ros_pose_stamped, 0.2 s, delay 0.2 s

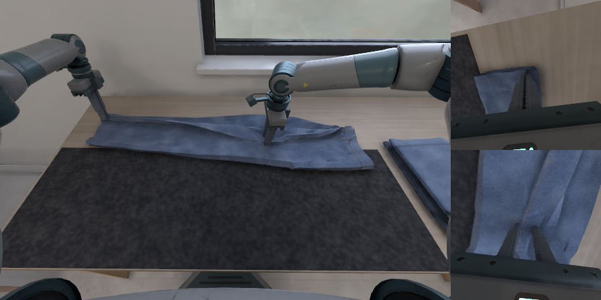R 611 -157 20, 5 0 -100, 100 0 5, 32. L 718 502 36, -17 0 -99, 99 0 -17, 3. Base. Head 0 52. Camera 132 1 558, 62 0 -79, 0 -100 0
right_pose: {position: {x: 0.6111, y: -0.1574, z: 0.0204}, orientation: {x: 0.708, y: 0.706, z: 0.019, w: 0.019}}
right_gripper: {position: 0.0320}
left_pose: {position: {x: 0.7177, y: 0.5020, z: 0.0364}, orientation: {x: -0.704, y: -0.705, z: 0.061, w: 0.060}}
left_gripper: {position: 0.0032}
base: {forward: 0.0000, left: 0.0000, turn_left: 0.000}
head: {pan: 0.002, tilt: 0.900}

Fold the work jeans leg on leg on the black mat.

right_pose: {position: {x: 0.6061, y: -0.1568, z: 0.0185}, orientation: {x: 0.708, y: 0.706, z: 0.019, w: 0.020}}
right_gripper: {position: 0.0290}
left_pose: {position: {x: 0.7178, y: 0.5019, z: 0.0364}, orientation: {x: -0.704, y: -0.705, z: 0.061, w: 0.060}}
left_gripper: {position: 0.0051}
base: {forward: 0.0001, left: 0.0000, turn_left: 0.000}
